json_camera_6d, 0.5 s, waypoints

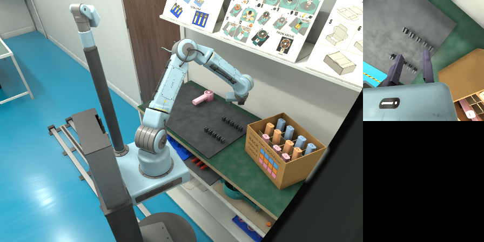R 315 -98 1501, 11 39 91, 99 1 -13, 42. Base. Camera 1085, -7 -78 -63
{"arm": {"position": [0.315, -0.098, 1.501], "rotation": [0.056, -0.920, 0.388, 0.992, 0.007, -0.125], "gripper": 0.042}, "base": [0.000, 0.000, 0.000]}

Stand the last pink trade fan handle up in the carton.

{"arm": {"position": [0.207, -0.107, 1.559], "rotation": [-0.499, -0.724, 0.476, 0.863, -0.367, 0.347], "gripper": 0.042}, "base": [0.000, 0.000, 0.000]}
